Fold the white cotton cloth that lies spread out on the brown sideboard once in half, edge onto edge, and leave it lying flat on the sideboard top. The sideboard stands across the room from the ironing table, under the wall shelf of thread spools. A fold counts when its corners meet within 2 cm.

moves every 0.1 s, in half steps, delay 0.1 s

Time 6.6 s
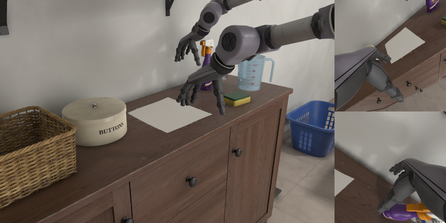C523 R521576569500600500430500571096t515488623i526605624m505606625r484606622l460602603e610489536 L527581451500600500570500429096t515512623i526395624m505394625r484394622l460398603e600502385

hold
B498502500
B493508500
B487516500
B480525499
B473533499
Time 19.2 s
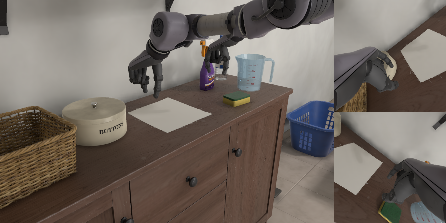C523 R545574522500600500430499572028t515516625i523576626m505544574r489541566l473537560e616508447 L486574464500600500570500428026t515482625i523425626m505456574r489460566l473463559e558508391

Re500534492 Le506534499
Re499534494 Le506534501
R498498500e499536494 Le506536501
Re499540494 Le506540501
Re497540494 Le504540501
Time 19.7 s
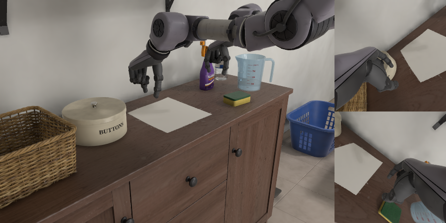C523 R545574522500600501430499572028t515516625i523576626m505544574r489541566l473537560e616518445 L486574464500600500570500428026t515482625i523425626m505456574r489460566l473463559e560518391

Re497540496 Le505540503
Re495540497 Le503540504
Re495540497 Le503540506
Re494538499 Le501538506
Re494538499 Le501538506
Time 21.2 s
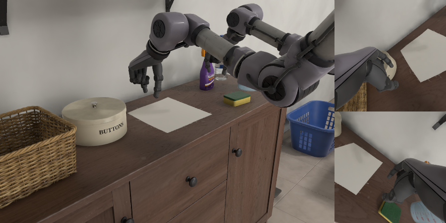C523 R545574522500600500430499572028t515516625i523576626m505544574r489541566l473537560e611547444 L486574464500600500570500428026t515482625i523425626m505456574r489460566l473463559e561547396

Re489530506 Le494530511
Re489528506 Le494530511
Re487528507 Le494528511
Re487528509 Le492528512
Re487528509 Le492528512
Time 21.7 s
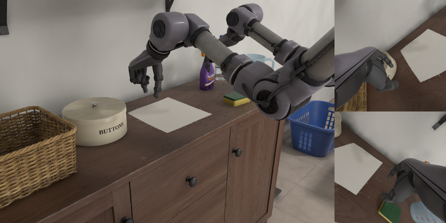C523 R545574522500600500430499572028t515516625i523576626m505544574r489541566l473537560e608555446 L486574464500600500570500428026t515482625i523425626m505456574r489460566l473463559e559555399

Re487528509 Le492528512
R500500500e487528509 Le492528512
R500502500e487528509 Le490528512
Re488524511 Le490524512
Re489520508 Le492520510
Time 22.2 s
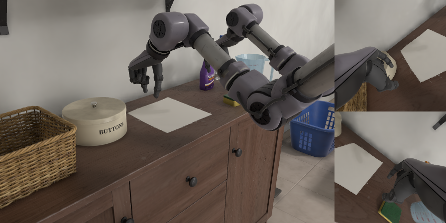C523 R545574521500600500430500572028t515516625i523576626m505544574r489541566l473537560e605563448 L486574464500600500570500428026t515482625i523425626m505456574r489460566l473463559e557563402

Re491514508 Le493516507
Re493514507 Le495514507
Re493512505 L500502500e495514507
R500502500e495510505 Le495512505
Re495508505
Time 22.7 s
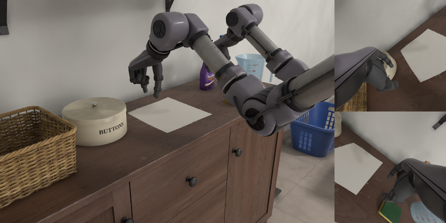C523 R545574521500600500430500572028t515516625i523576626m505544574r489541566l473537560e603567449 L486574464500600500570500428026t515482625i523425626m505456574r489460566l473463559e556566404

hold
Re496504503 L500502500e498506502
hold
hold
hold
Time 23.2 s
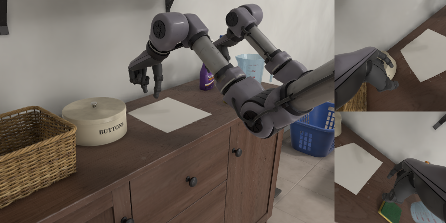C523 R545574522500600500430500572028t515516625i523576626m505544574r489541566l473537560e603568450 L486574464500600500570500428026t515482625i523425626m505456574r489460566l473463559e556568404

hold
R488506502 L498506513
R474510505 L495510527
R451518510 L492518551
R431528512 L489528569
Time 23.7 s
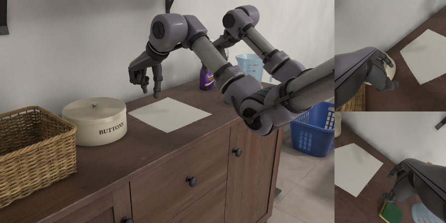C523 R538577523500600500430500572028t515516625i523576626m505544574r489541566l473537560e601565450 L485577472500600500570499428026t515482625i523425626m505456574r489460566l473463559e555565406

R421544513500500500500 L488542582
R419554514 L488552582
R429566512 L490566573
R439576510 L490576563
R458576506 L494576544
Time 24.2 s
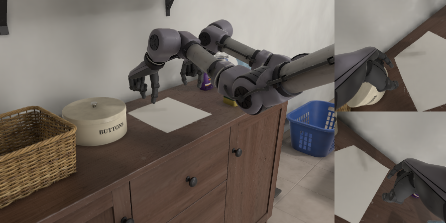C523 R519593526501600500430501572028t515516625i523576626m505544574r489541566l473537560e595556455 L482593491500600499569499428026t515482625i523425626m505456574r489460566l473463559e550555412

R474572505 L495572527
R486562503 L497562515
R492548502 L499550506
R496532501 L499532504
R500520500 L498520502
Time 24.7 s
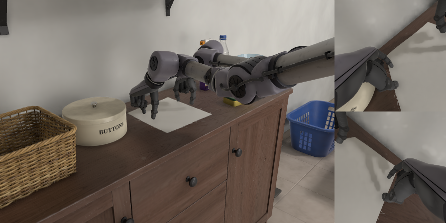C523 R516606526500600500430500572028t515516625i523576626m505544574r489541566l473537560e594553457 L481606494500600500570500428026t515482625i523425626m505456574r489460566l473463559e548551413

R500510500 L498508500
R500504500498500500500 L500504500
hold
hold
hold
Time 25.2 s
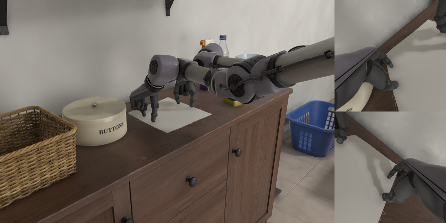C523 R516607527500600499430501572028t515516625i523576626m505544574r489541566l473537560e594552457 L481607494500600500570500428026t515482625i523425626m505456574r489460566l473463559e548551413

hold
R500504500 L502504498
R500512500502500500500 L502510498500498500500
R502514500 L502514498
R502512498 L502512500
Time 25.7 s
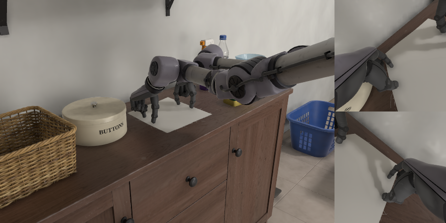C523 R516608527500600500430500572029t515516625i523576625m505544574r489541566l473537560e595553457 L481608494500600500570500429027t515483625i523426626m505456574r489460566l473463559e548551413

hold
hold
Ri500502500 Lt500498499
Lt500497499i500498500
Lt501497499
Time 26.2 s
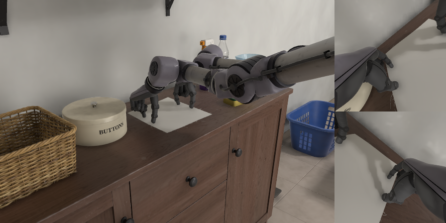C523 R516608527500600500430500572029t515515625i523575625m505544574r489541566l473537560e594552457 L481608494500600500570500429026t515482624i523427625m505456574r489460566l473463559e548551413

R504510497t501502500i500502501 L505510495t501498500
Rt501505500i500498501 Lt501497500i500502500
Rt500506500i499496500 Lt500496501i500503501
Ri499495500
R505510495t500505500i499494500 Lt500496500i500504500
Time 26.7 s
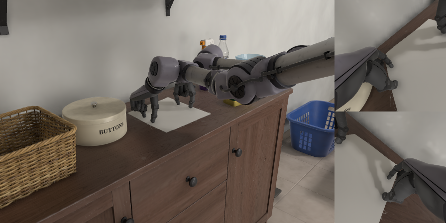C523 R516608527500600500430500572025t515518625i523572626m505544574r489541566l473537560e594552457 L481608494499600501570501429022t515479625i523428626m505456574r489460566l473463559e548551413

Rt500505500 L505512495t500495500i499506500
Rt500505500i499494500 Lt500495500i499507500
Rt500505500i499494500 Lt500495500
Rt500506500i499494500 Lt500495500i499507500
Rt500506500i499493500 Lt500495500i499507500
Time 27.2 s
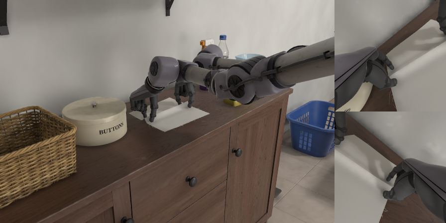C523 R516608527500600500430499572015t515524625i522565626m505544574r489541566l473537560e594553457 L481608495499600501570501429013t515474625i522434626m505456574r489460566l473463559e548551413

R505512495t500506500i499493500 Lt500495500i499508499
Rt500506499i499493499 Lt500495500i499508499
Rt500506499i499492499 Lt500495500i499507500
Rt500506500i499493500 Lt500495500i499506500
Lt500494500i499507500
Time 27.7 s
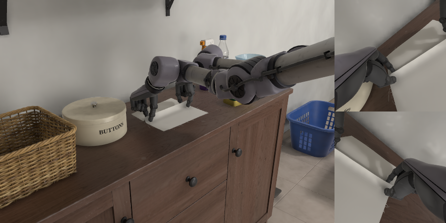C523 R516608527500600501430499572002t514533624i521555626m505544574r489541566l473537560e594552457 L481608495500600501570501429001t515467625i521445626m505456574r489460566l473463559e548551413

R507512495t500504500i499494499 Lt500494500i499507499
Rt500506500i499493498 Lt500494500i499506499
Rt500506500 Lt501493499i500505498
Rt500504500 Lt501495498
Rt501506498i500493498r500500499 Lt501491497i499509497m500500498r500500498l500500499
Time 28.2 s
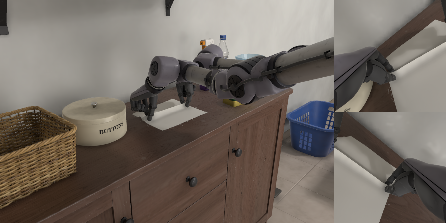C523 R516608527500600500430500572000t515537625i521551626m505544574r489541566l473537560e594552457 L481608494500600500570500429000t515462625i521448626m505456574r489460566l473463559e548551413

Rt501511496i499488495m500500497r500500497l500500498 L503510493t502487496i499514495m500500497r500500497l500500497
Rt502514495i499486494 Lm500500497r500500497
R506510497m500500497r500500497l500500497 Lm500500497r500500497l500500498
Rm500500497r500500497 Lm500500497r500500497l500500498
Rm500500497l500500498 Lm500500497r500500497l500500498
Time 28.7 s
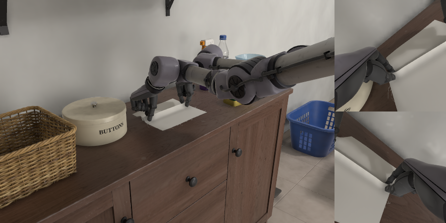C523 R516608527500600500430500572000t515538625i521551626m505544570r489541562l473537557e594552457 L481608494500600500570500429000t515462625i521449626m505456570r489460562l473463556e548551413

Rm500500497r500500497l500500498 Lm500500497r500500497l500500498
Rm500500497l500500498 Lm500500497r500499497l500499498
Rm500500497r500501497l500500498 Lm500500497r500499497l500499498
R506506497t501512496i499487495m500500497r500501497l500501498 L501508496t501488496i499512495m500500497l500499498
R506502497t501511496i499488495m500500497l500501498 L501504496t501489496m500500497r500499498
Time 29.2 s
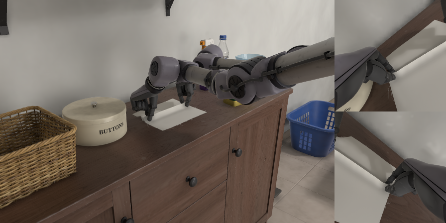C523 R516608527500600500430500572000t515538625i521551626m505544565r488542558l473538554e594553457 L481608494500600500570500429000t514462625i521449626m505456565r488459557l473462552e548551413

R502490498500500500500t501510497m500501498r500501498l500501498 L501494496500502500500i499511496m500499498l500499499
R500476498500500502500i499490496m500501498 L502478500t501490497r500498499
R494458503503500504500m500501499l500501499 L497460505503500504500i499510496l500499499
R491446508505500505500 L492448510505500505500l500499500
R486436513507500507500m500500501r500500501l500501500 L487444515507500507500
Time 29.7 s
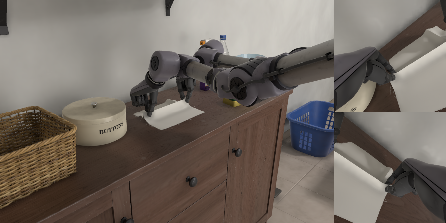C523 R515598527497600503430496572000t513537625i521550625m505545563r488542556l472539551e594553456 L481599495498600503570504428000t514462625i521450626m505455563r488457556l472460551e549552413

R482434520512500510500 L480440520510500510500t502490497m500500501r500500501
R475436527515500513500 L474440525513500514500
R470444532515500515500 L469446531515500515500
R467452537518500517500 L466456535518500517500
R465464538520500518500 L462468536520500518500r500501500
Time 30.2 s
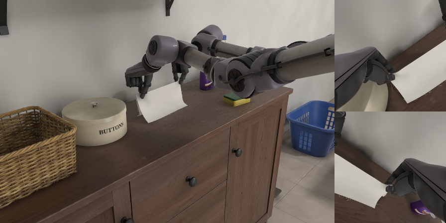C523 R508584535486598515432480570000t512538624i521550625m505545564r488542557l472540552e592548458 L474586503486598514568520430000t513462625i521450625m505455564r488457557l472460551e547546415

R466478535520500518500 L464480534520500518500
R473490530516500517500 L471490528518500517500
R480496522515500515500 L480496520515500515500
R488500513515500513500 L488500513515500513500
R495504505513500512500 L493504505513500512500i499509497
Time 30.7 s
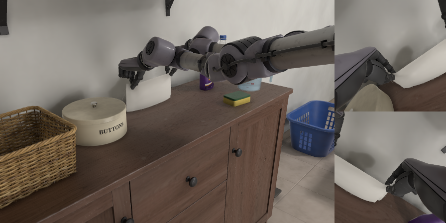C523 R500580542472591529436460566000t512538624i521549625m505545564r488542557l472540552e592544461 L466582510472592529564540434000t513462625i521450625m505455564r488458557l472460551e544541416

hold
hold
hold
Li499509497
hold
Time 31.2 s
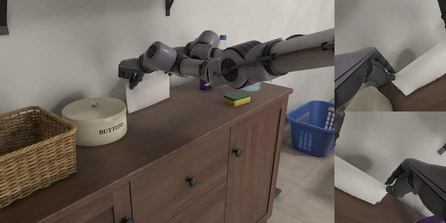C523 R500581542469590532438456565000t511538624i521549625m505545564r488542557l472540552e592546460 L466583511470590531563544435000t513463625i521451625m505455564r488458557l472460551e544543415

hold
Rt504509498
hold
R500500500
hold
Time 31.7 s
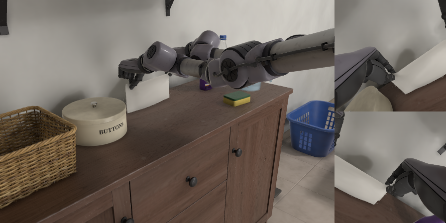C523 R500581542469590532438456565000t511538625i521549625m505545564r488542557l472540552e592546460 L466583510470590531563544435000t513462625i521451625m505455564r488458557l472460551e544543415

hold
hold
hold
hold
hold
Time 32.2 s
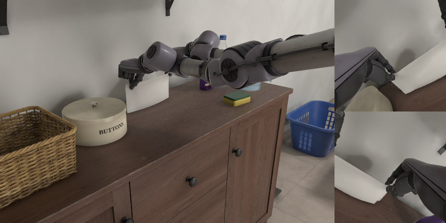C523 R500581542469590532438456565000t511538625i521549625m505545564r488542557l472540552e592546460 L466583510470590531563544435000t513462625i521451625m505455564r488458557l472460551e544543415

R502498500498498498500i499491497 L502498498500500498500
R504498497495498497500t504508498m500500501r500500501l500500501 L505498495497500496500i499508497m500500501r500500501l500501501
R512504489495500493500i499492497 L514506487493500495500
R522518479490500490500i499492497 L522518477490500492500t502491498
R532530467487500486500m500499501r500499501 L530528468487500486500m500500501r500500501l500500501
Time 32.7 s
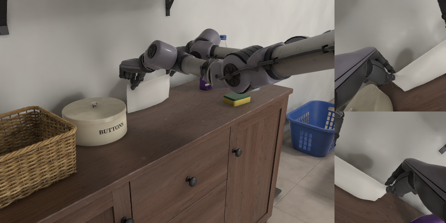C523 R503582540473593527435462566000t511538625i521549625m505545565r488542558l472540552e593548459 L469584508473592528564538434000t513462625i521451625m505455565r488458558l472461552e547548414

R537536462485500485500 L537532462485500485500
R539540460482500483500l500499501 L539534460482500483500
R539542460482500483500m500500501 L539540460480500483500i499508497
R539544460482500481500 L539542460480500483500m500501501
R541546459482500481500r500500501 L539544458480500482500r500501501
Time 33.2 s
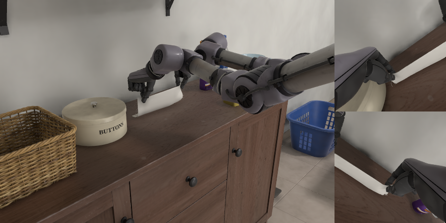C523 R513593529487598513431482570000t511538625i521549625m505544566r488542558l473539553e596558452 L479594497487598513569518430000t513462625i521450625m505456566r488458558l472461553e553558411

R539548462482500483500 L539544460482500481500
R537550462482500483500 L537544462482500483500
R532544467485500485500 L532540467485500487500
R527536472487500486500 L525534473487500488500
R519524482492500491500 L517522480490500492500
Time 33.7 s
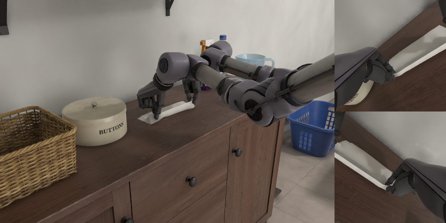C523 R524605518502600498430503572000t511538625i521549625m505544566r488542559l473539553e598564448 L490606486502600499570497428000t513462625i521450625m505456566r488459559l472461553e558564409

R510514490495500495500 L510514488493500495500
R506508497
R502504500
hold
hold
